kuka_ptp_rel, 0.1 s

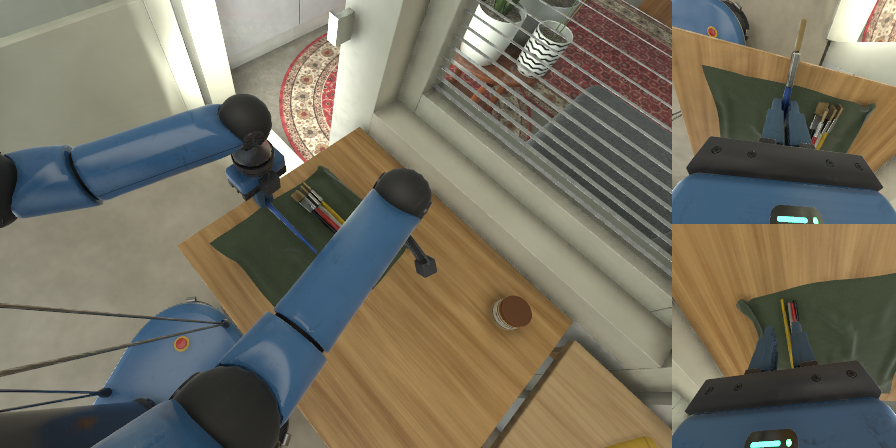R joints -13 18 73 -1 -83 -81, 563 -104 81, 13 1 -99, -99 -7 -13, 23. L joints -14 3 90 0 -92 -72, 450 124 69, 2 0 -100, 100 8 2, 10. Torso joints 785. Base. Camera 293 -200 679, 35 27 -90, 76 -65 9

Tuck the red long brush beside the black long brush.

L: PTP_REL {A1 -1.02, A2 1.09, A3 -1.15, A4 -0.20, A5 0.86, A6 1.09}
L: GRIP(0.0)
